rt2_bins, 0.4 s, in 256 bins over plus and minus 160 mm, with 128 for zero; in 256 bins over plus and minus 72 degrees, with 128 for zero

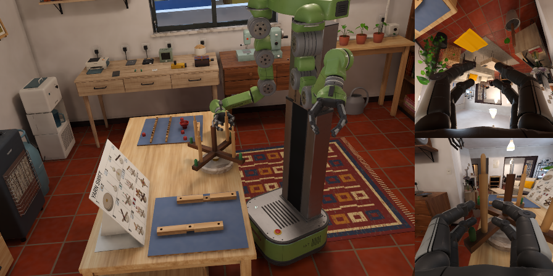R 374 -40 156, 27 96 2, 96 -27 1, 29, tips 18 -23 146, 18 23 146, -18 23 147, -18 -23 147. L 356 672 455, 54 47 -70, -66 76 0, 37, tips 19 27 146, 18 -26 146, -18 -26 146, -18 26 147. Base. Camera 1081 1455 1032, -32 -81 -50, -91 41 -7

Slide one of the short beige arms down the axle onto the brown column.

0 134 79 146 138 95 105 195 128 128 128 128 128 128 128 128 128 128 128 128 128 128 128 128 128 128 181 128 128 128 128 128 128 128 128 128 128 128 128 128 128 128
